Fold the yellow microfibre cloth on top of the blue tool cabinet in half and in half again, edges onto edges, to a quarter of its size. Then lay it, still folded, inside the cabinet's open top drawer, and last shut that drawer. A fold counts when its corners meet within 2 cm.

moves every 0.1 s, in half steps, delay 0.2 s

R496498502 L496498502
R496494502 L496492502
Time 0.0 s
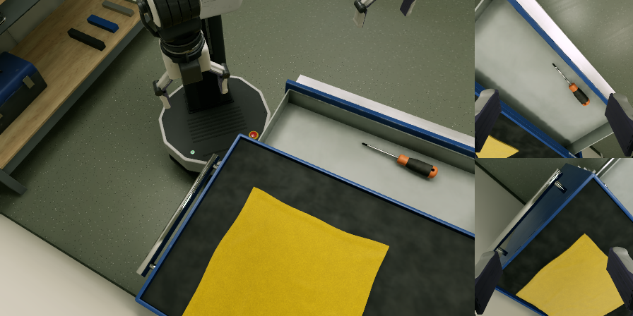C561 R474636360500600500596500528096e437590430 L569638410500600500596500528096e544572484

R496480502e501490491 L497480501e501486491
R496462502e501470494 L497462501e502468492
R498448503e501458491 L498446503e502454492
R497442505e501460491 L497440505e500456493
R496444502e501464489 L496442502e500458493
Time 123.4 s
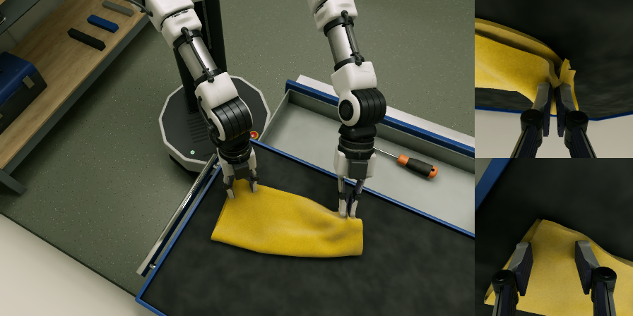C561 R493695338506597478596500528042e451611413 L548685321495579438600499491005e535622429

hold
hold
hold
R498500503500500500490
hold
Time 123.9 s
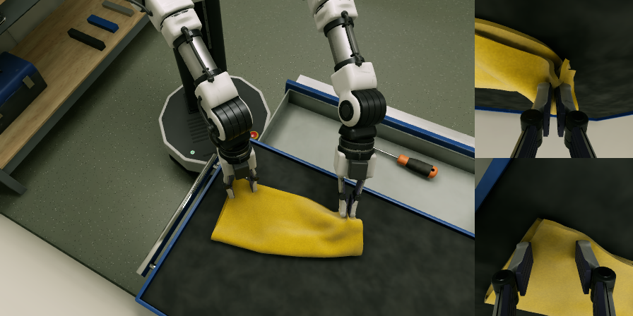C561 R493695338506597478596501528042e451611413 L548685321495579438600499491005e535622429

R498502503
hold
R496504502500500500490
hold
R496504502500500500490
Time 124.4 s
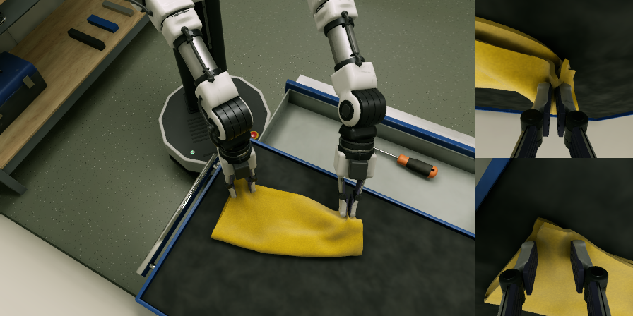C561 R493695338506597478596501528029e451611413 L548685321495579439600499491005e535622430

R498506503500500500490
R498506503500500500492
R498508503500500500493
R496508502500500500495
R496508502500500500495
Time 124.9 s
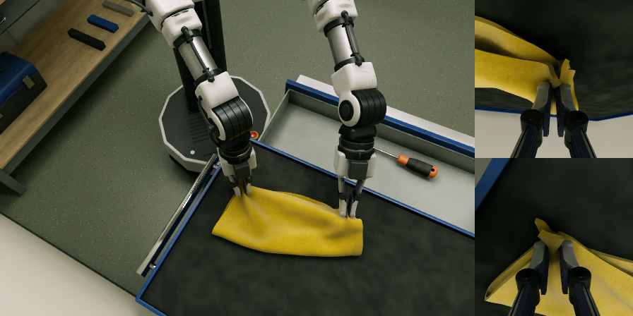C561 R493695338506597478596501528010e451611413 L548685321495579439600499491005e535622429

hold
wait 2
R495492497498498499500 L497490501498500499500
R493474489497496498500 L498480496494500499500
R490452481493494496500 L497468494492498498500
R489434475490494497500 L496464495490498497500
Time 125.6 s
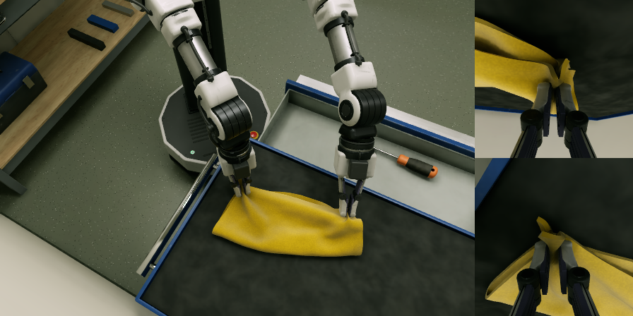C561 R493694338506597477596500529008e451611413 L548684320495578438600499491005e535622429

R487428474490494497500 L496458495490498497500
R487428470490492497500 L496456491489500499500
R487432463487490495500 L496454486487500499500
R486432455483490493500 L495450481481500501500
R483430449478486490500 L494442478476500502500
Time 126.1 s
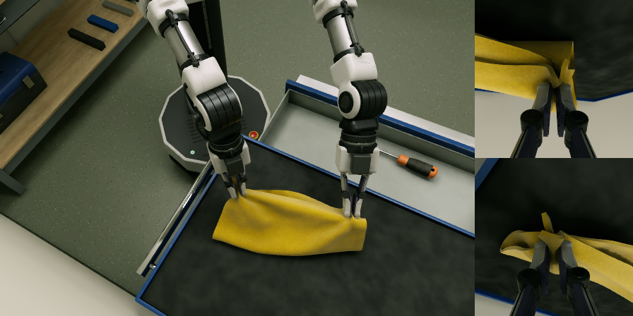C561 R491679330511595470594500534008e448605413 L548675317497573432600496492005e534618430

R483428444475482488500 L492436474472500505500
R482428439473480487500 L492434474471500506500
R482432439474482485500 L493434473471500506500
R483432437474482485500 L494432471470500508500
R484434440474482485500 L494436474473500507500
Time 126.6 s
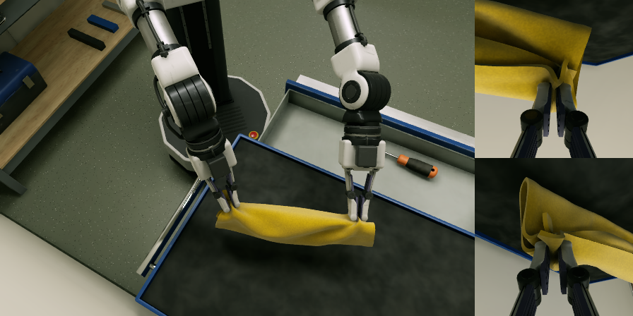C561 R487662316524586456588499547008e441600411 L547661310495558418600498493005e534614431

R487448454478486490500 L495448481476500505500
R490462469484490491500 L496464491484500504500
R495480488 L498480499490500501500
hold
hold
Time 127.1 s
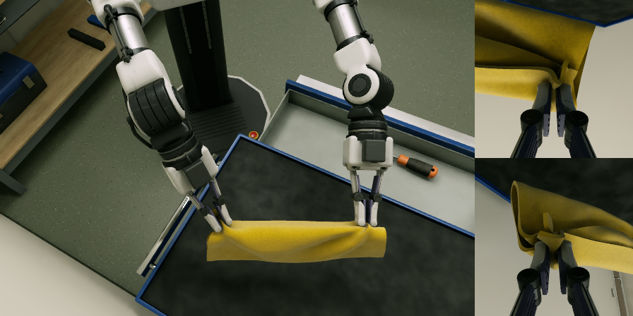C561 R485649303538575446582499557008e434601406 L546649303493541409600502493005e534617430

R499498506
hold
hold
hold
R498500508 L497500514
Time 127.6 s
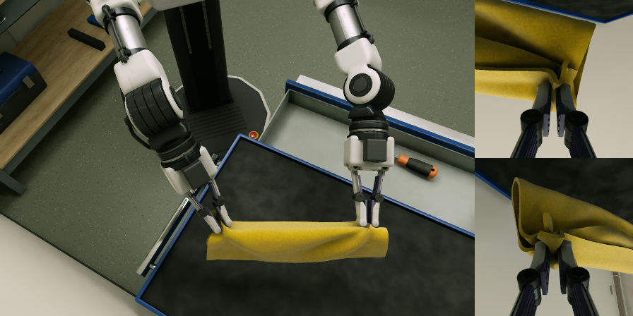C561 R485649303538575446582499557008e433602406 L546648303493541409600501493005e534618430

hold
R498498508
hold
hold
hold
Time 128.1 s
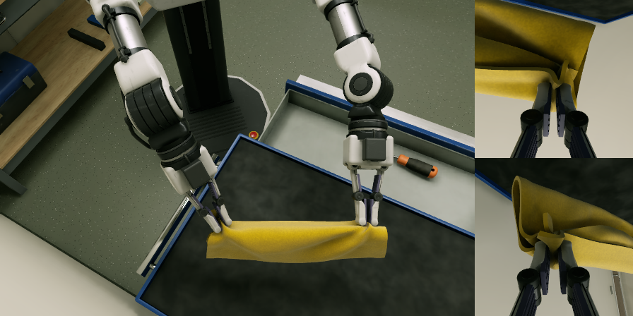C561 R485649303538575446582499557008e433601406 L546648303493541409600501493005e534616430

hold
hold
hold
hold
hold
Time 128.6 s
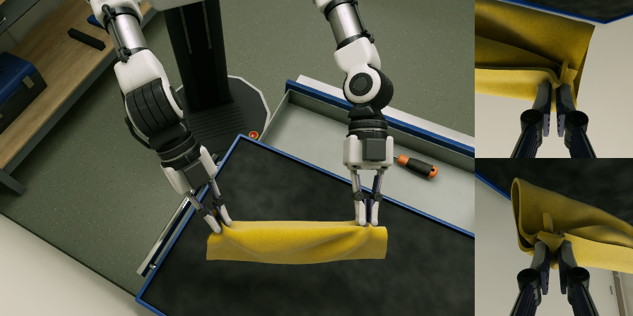C561 R485649303538575446582499557008e433601406 L546649303493541409600501493005e534616430

R499514506499500502500 L499518513501502503500
R501534510501500503500 L500538516504504505500
R503554515502500504500 L502560520508504507500
R503562523504500505500 L501568526513504505500
R503564539506500506500 L499568541527500497500
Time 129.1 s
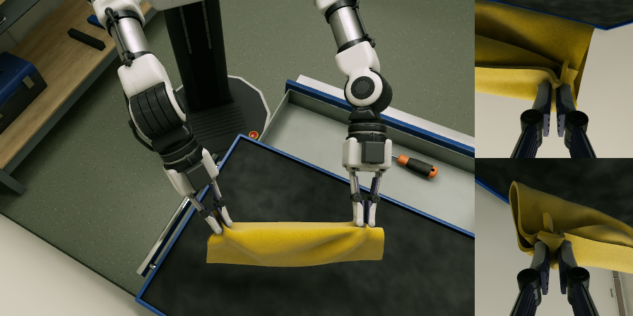C561 R485654304537576446582500557008e434602406 L546653304491542410600503492005e534617430

R501556554509500508500 L496556555542496487500
R501550567511500509500 L496546567548494484500
R500546572514498508500 L499544571548496488500
R501546570516498509500 L500544572547498495500
R503546566517500510500 L502546568545500498500
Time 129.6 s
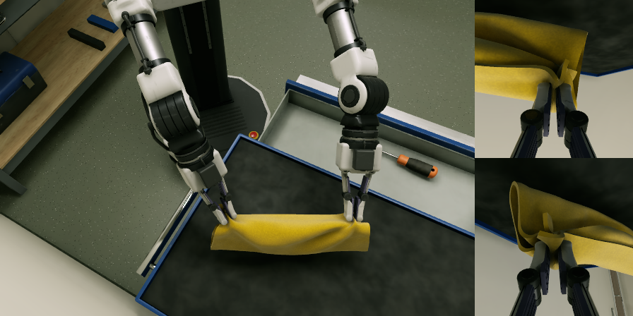C561 R486669315533581451583501556008e437598410 L546669314495566425600500494005e534615431

R503544564516500512500 L502546565541500501500
R504542562515498511500 L500544560537500500500
R502544557513498510500 L498542556531500499500
R501544547514500508500 L497542549526500499500
R500542532516500509500 L498542536518500497500
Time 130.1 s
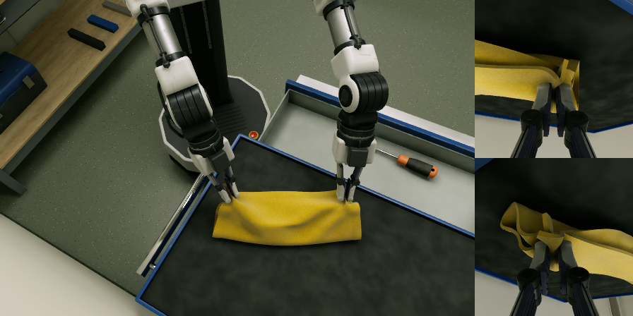C561 R487680330526589462582501557008e442595415 L547680328496587451600501494005e533613431

R501540519516500512500 L499540522513500498500
R501534510515500511500 L498532512508500498500
R499522506510500506500 L498520508
L498508508
L498500508
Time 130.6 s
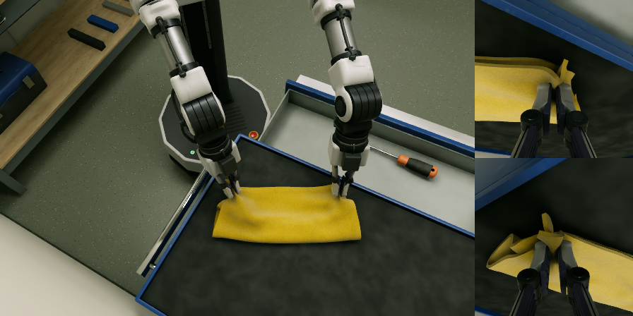C561 R487690335518595473582501557008e446601414 L547690334497593463600501494005e533617430

R498496503
hold
hold
hold
hold
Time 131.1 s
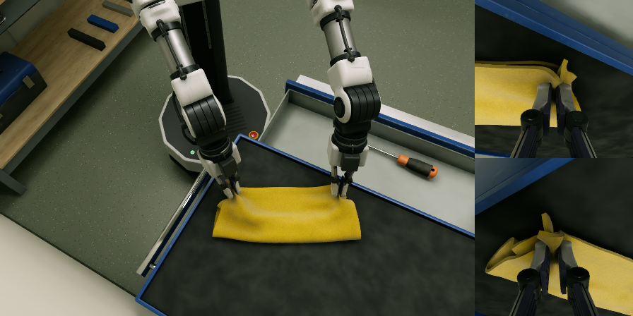C561 R487691336518595474582500557008e446602413 L547691334497593463600501494005e533618430

R499496502 L499496502
R500496500 L497496501
hold
hold
hold
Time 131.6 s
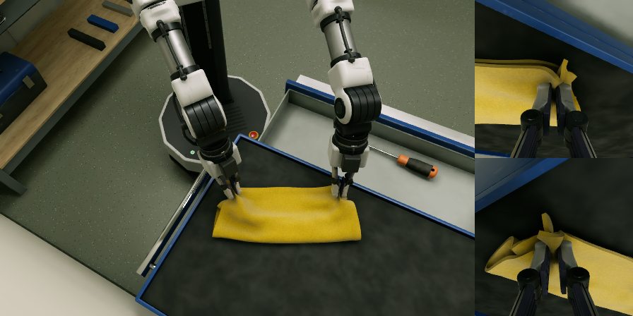C561 R488690335518595474582500557008e446602413 L547690334497593463600501494005e533619430

hold
R498498503
R499502502 L498502503
R500508500 L496506502
R501510498 L494510503
R501510498 L494508503
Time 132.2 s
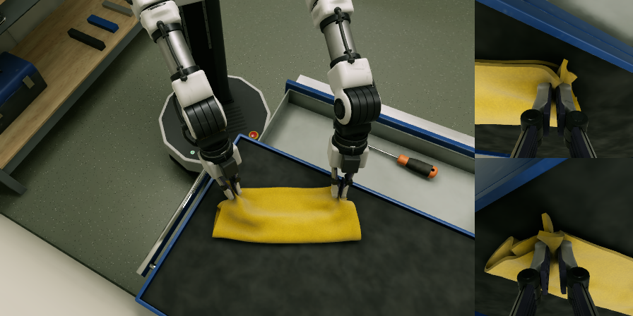C561 R488691335518595474582500557008e446603413 L547691334497593463600501494005e533619430

R500510500 L495508504
R498510503 L497508505
R498510503 L499510506
R498510503 L499512506
R499512502 L500512504
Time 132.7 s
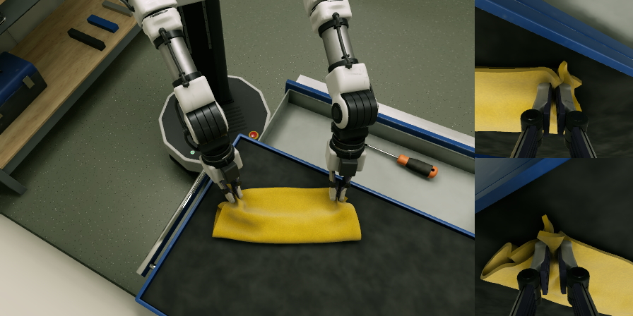C561 R488694334518595474582500557008e446605412 L546694333497593463600501494005e533621429

R498514503 L498514503
R499498502 L498498503
hold
hold
hold
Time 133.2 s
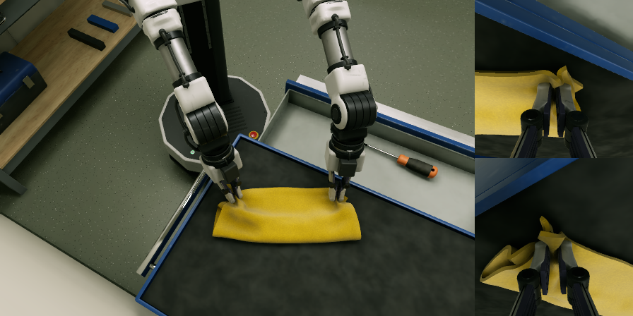C561 R488694334518595474582500557008e446606411 L546694333497593462600501494005e533623429

hold
R498500503 L499500506
R496500502500500500511 L499500506500500500510
R493500500 L501500505500500500509
R488502498500500500521 L504502505500500500514
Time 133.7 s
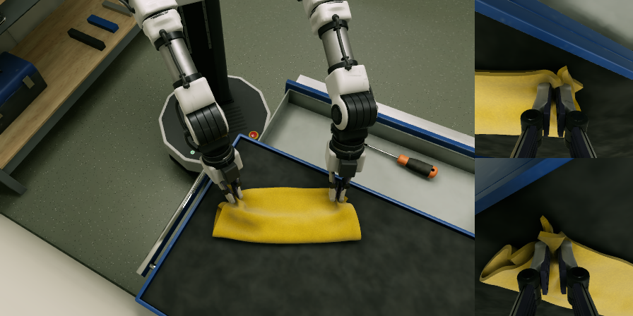C561 R488695334518595474582500557008e446606411 L546694333497593462600501494005e533622429

R487502495 L507502504
R487502495500500500513 L507502504500500500511
R489502496 L509502505
R489502496 L507502504
hold
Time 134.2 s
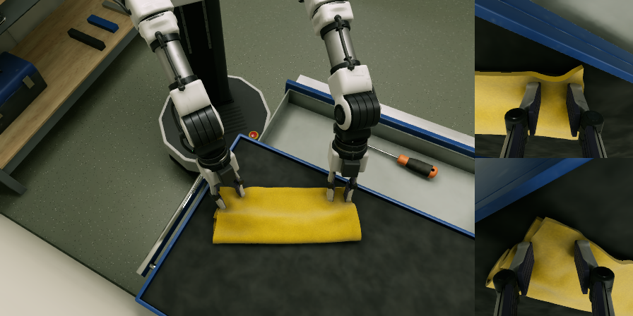C561 R486695333518595474582500557042e445606410 L548695333497593462600501494027e534623429

R497494501 L500496504
R499476502 L499478506
R499464502 L499466506
R498470503 L497470505
hold
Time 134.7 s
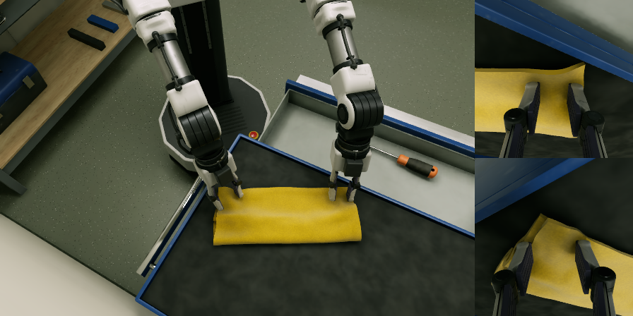C561 R485693332518595474582500557042e444606410 L549693333497593463600501494027e535623429

hold
hold
R499500502
hold
L498496508
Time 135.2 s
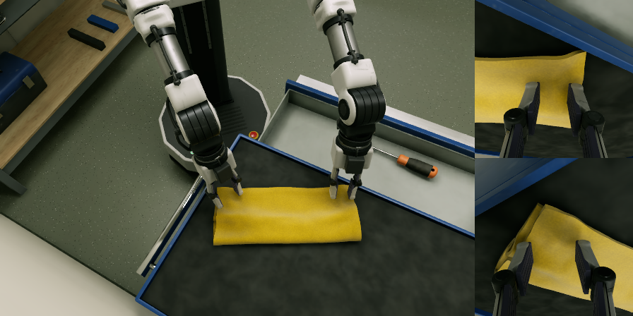C561 R485690332518595474582500557042e444603411 L549690333497593463600501494027e534621430

hold
hold
hold
R499500502 L498500508500500500508
R498504503 L497504510
R498508503 L497506510
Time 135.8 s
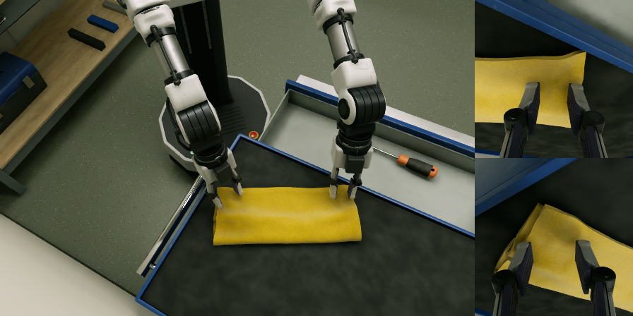C561 R485690332518595474582500557042e444603411 L549690333497593463600501494027e534621430

R498510503 L495508509
R499510502 L495508509
R498510503 L495510509
R498510503 L498510508
R498510503 L499510506
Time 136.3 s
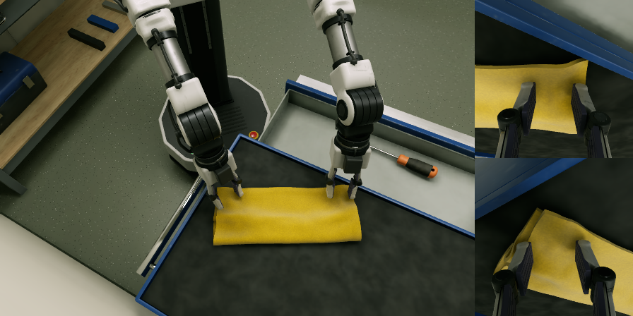C561 R485693332518595474582500557042e444605410 L548692334497593463600501494035e534620430

R498510503 L499510506
R498510503 L497512505
R498512503 L497512505
R498516503 L499516506
R499498502500500500490 L500498504500500500490
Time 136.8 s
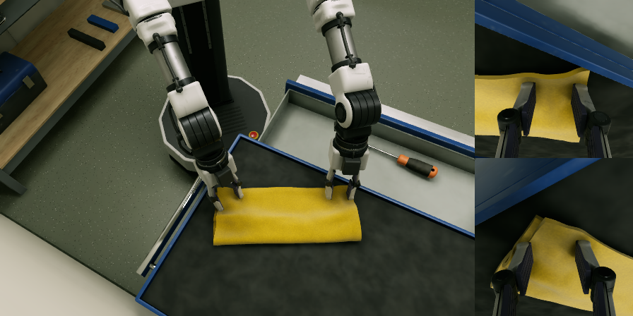C561 R485695332518595474582500557042e444606410 L548695334497593462600501494035e534621430

L498498503500500500490
hold
hold
hold
hold
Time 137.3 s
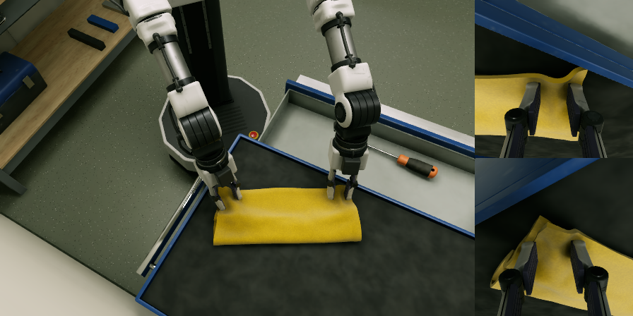C561 R485695332518595474582500557033e444606410 L548695334497592462600501494026e534620430

R500502504500500500490 L497502505500500500490
R501502505500500500490 L495502504500500500490
R503504506500500500490 L493504505500500500490
R503504506500500500490 L493504505500500500491
R503506506500500500490 L491504504500500500492
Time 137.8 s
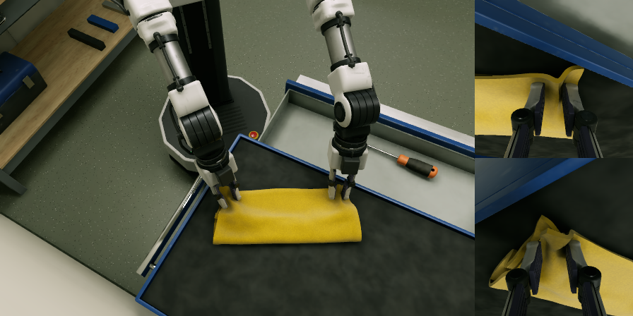C561 R485695333518595474583500556023e444606410 L547695335497592462600501494017e534620430

R503506506502500501492 L494504503501500498495
R501506505502500501493 L495504504501500498495
R498504503500500500495
hold
hold
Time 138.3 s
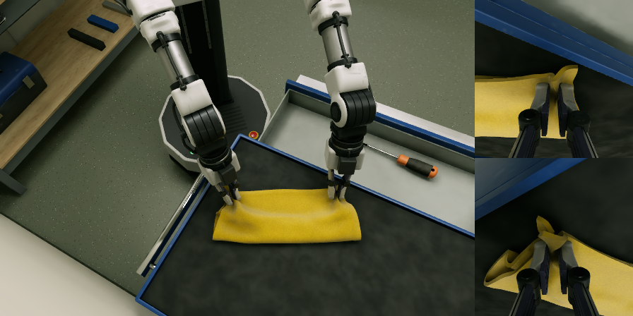C561 R487695333518595474583500556008e445607410 L546695335498592462600500494008e533620430

R498486503 L498486503502500501500
R499466506498500499500 L498466503
R501442510497500498500 L499440502
R501424514495500497500 L498424503
R500416512495498497500 L496414502
